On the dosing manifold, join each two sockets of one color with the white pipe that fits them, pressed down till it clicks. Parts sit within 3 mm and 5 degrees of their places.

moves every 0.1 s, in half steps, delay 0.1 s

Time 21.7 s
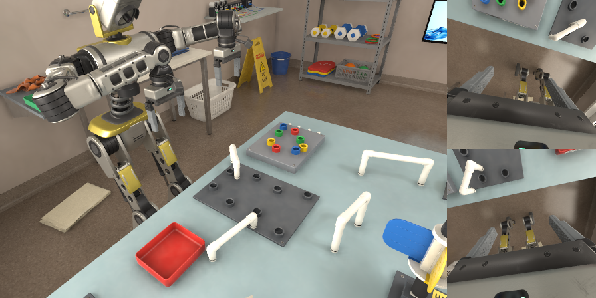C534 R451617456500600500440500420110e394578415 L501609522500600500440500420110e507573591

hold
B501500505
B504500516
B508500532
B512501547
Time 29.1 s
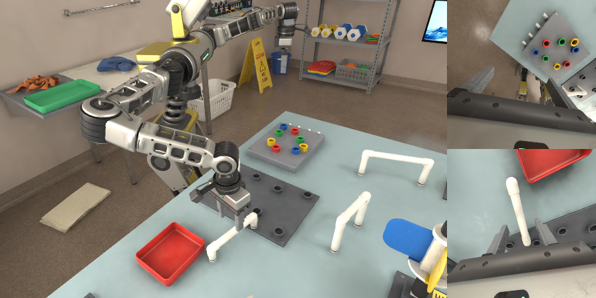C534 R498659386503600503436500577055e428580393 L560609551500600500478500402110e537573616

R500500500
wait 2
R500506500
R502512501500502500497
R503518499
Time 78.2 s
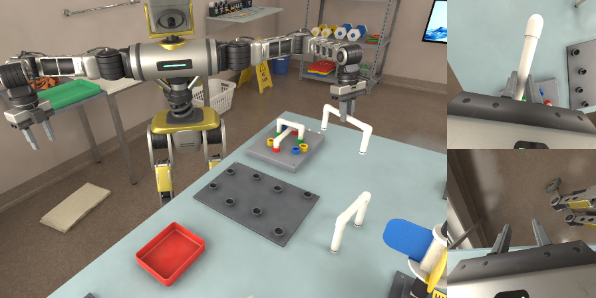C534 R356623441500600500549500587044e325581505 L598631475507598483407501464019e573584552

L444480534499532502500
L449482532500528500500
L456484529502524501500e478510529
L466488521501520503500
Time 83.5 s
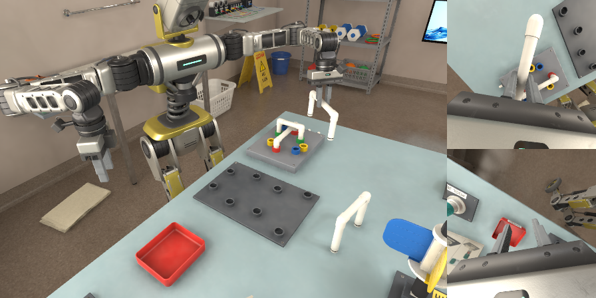C534 R420623399499600500489500599044e357582432 L585626489502598482401500488019e575581570

R497500501 L491500461500508500500 B500500521
R497500501 L490500463500508500500 B500500520
R497500501 L490500463500508500500 B500500519
R496500500 L490498463500508500500 B500500518
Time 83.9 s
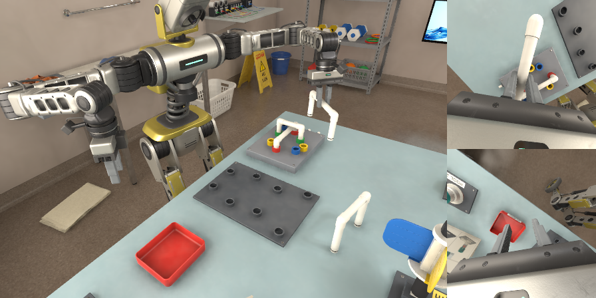C534 R427623397499600500484500599044e363582427 L585626489502598482401500488019e575581570

L491498466500508500500 B500500517
R497500501 L490500468500508500500 B500500516
R496500503500502500500 L492500469498506499500 B500500515
R496500503 L493500471498506499500 B500500515
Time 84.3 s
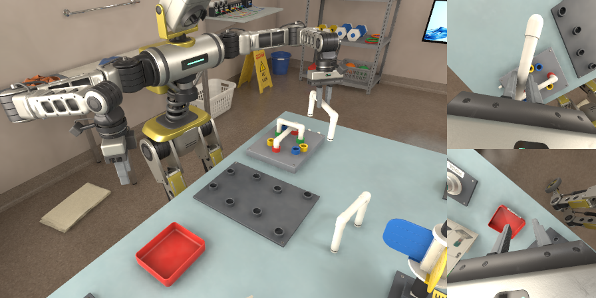C534 R432623396499600500480500598044e367582423 L585626488502598482401500489019e574581569

R496500500 L493500474500506500500 B500500514
L493500474500506500500 B500500513
R496500500 L493498474500506500500 B500500511
R495500502500502500500 L492498476500504500500 B500500510
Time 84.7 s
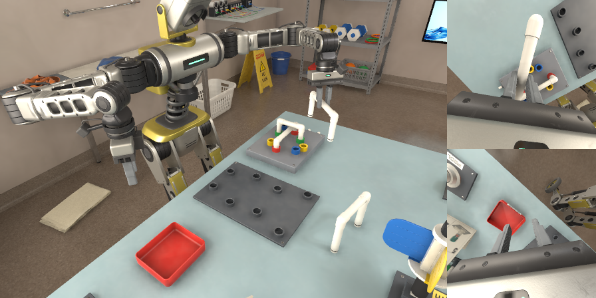C534 R437623396499600500476500597044e370581420 L585626488502598482401500489019e574581568

R495500502 L493500478500504500500 B500500509
L496500482500504500500 B500500508
R497500501 L495498484500504500500 B500500507
R496500500 L496498486500504500500 B500500506
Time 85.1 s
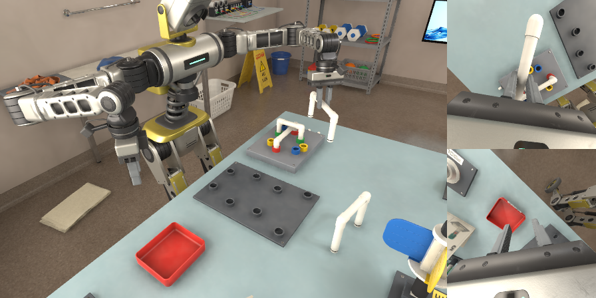C534 R439623395499600500474500597044e372581419 L584626487502598482401500490019e573581567

R496500500500502500500 L498500487 B500500505
R496500500 L497500489500502500500 B500500504
R495500502 L497500492
R493500501 L497498492500502500500
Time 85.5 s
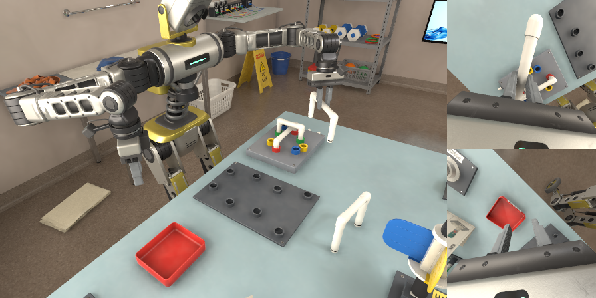C534 R439623395499600500474500597044e373581419 L584626486502598482400500490019e573581566

R496500500500502500500
R497500501 L499500497
hold
L499500497
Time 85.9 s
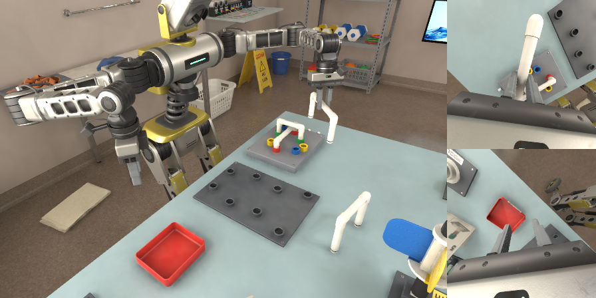C534 R439623395499600500475500597044e372581419 L584626485502598482400500491019e573581565

R498500499
hold
hold
L493500510
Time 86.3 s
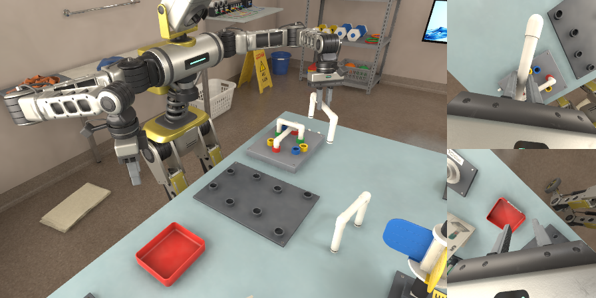C534 R438623395499600500475500597044e372581419 L584626485502598482400500491019e573581565

L483500518
L474500527
L470500536
L463500544
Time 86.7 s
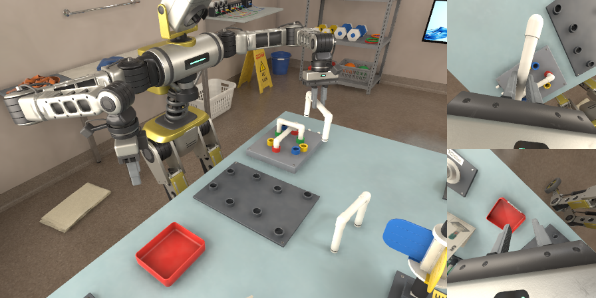C534 R438623395499600500475500597044e372581419 L579626490502598482400500491019e572581571

L459502551
L457504552502502501500
L456504549
L458512546
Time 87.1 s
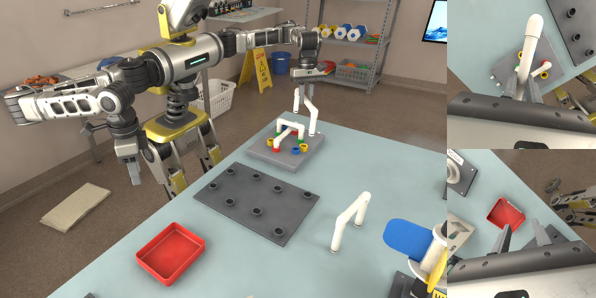C534 R438623395499600500475500597044e372581419 L569627501502598482400500492019e568582583

L460522542
L470538532
L483552520
L494556508
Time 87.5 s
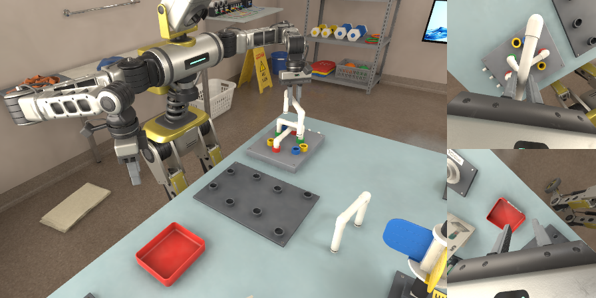C534 R438623395499600500475500597044e372581419 L563635508501598483400500492019e565584590

L497550501500502500500
L500540500
L499528502
L500514500
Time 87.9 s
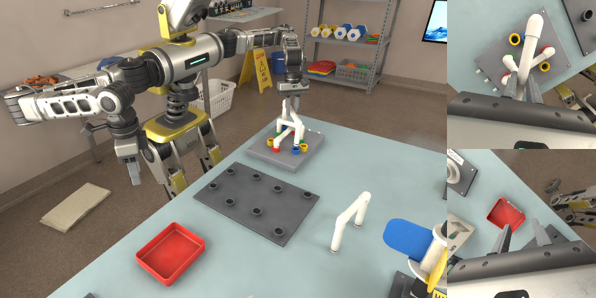C534 R438623395499600500475500597044e372581419 L562644509501598483400500493019e565587590

hold
L500500500
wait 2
L500504500
L500508500
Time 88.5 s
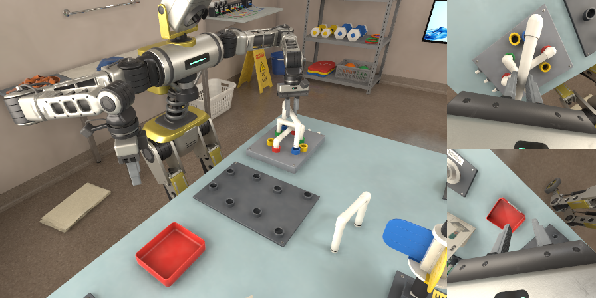C534 R438623395499600500475500597044e372581419 L562645509501598483400500493019e565587590

L500508500
L500508500501500498500
L500508500
L500506500
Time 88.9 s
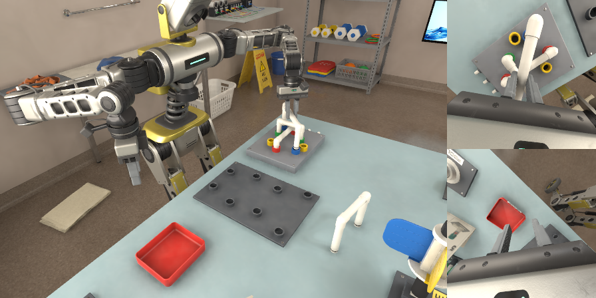C534 R438623395499600500475500597044e372581419 L562647509502599483400501493019e565587590

L500506500e501494503
L499508502
L499508502
L499508502
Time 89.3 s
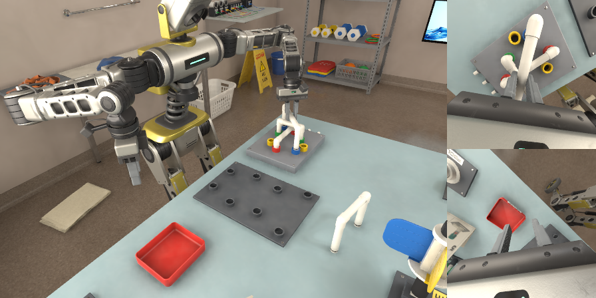C534 R438623395499600500475500597044e372581419 L562649509502599483400501493019e565587590

L500508500
L500508500
L498508499
L500508500
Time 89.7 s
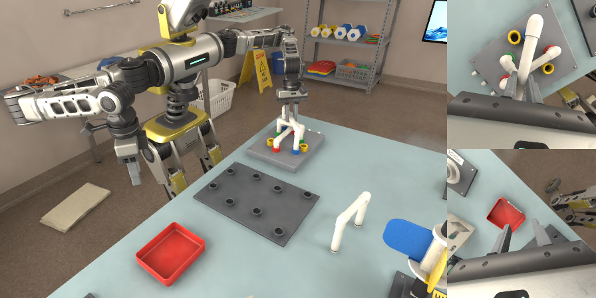C534 R438623395499600500475500597044e372581419 L562651509502599483400501493019e565587590

L500508500
L499508502
L499508502
L499510502
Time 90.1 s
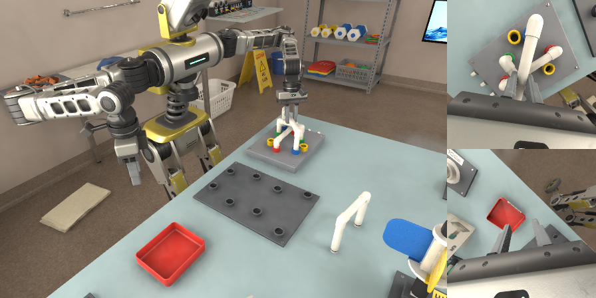C534 R438623395499600500475500597044e372581419 L562652509502598483400501493019e565588590

hold
hold
L497506501
L497502501
L497500501
L499496502
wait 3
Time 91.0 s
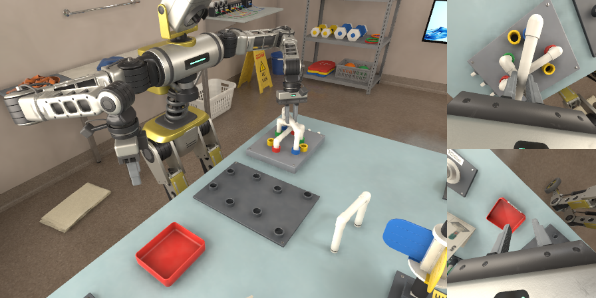C534 R438623395499600500475500597044e372581419 L562652509502598483400501493019e565588590

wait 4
L499498502500500500515
L499500502
hold
L500498500
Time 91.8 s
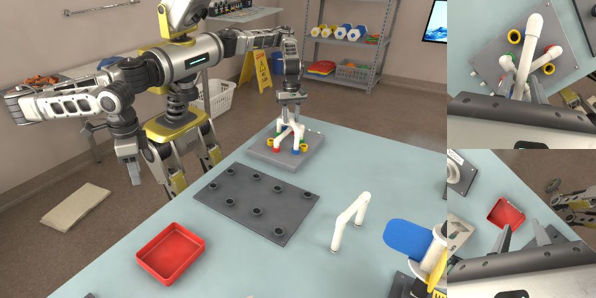C534 R438623395499600500475500597044e372581419 L562652509502598483400501493034e565588590

L500488500
L502474501
L500460500
L498448499
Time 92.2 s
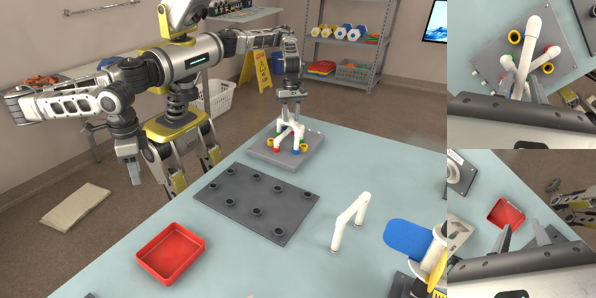C534 R438623395499600500475500597044e372581419 L562648509502598483400501493034e564586590

L501436498
L501430498
L500434500
L500444500
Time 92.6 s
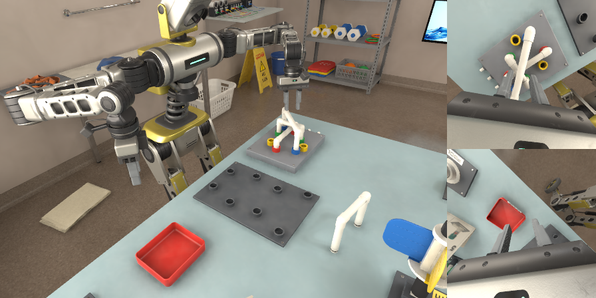C534 R438623395499600500475500597044e372581419 L562633509502598483400501493034e565583590

L500456500
L500468500
L502484501
hold
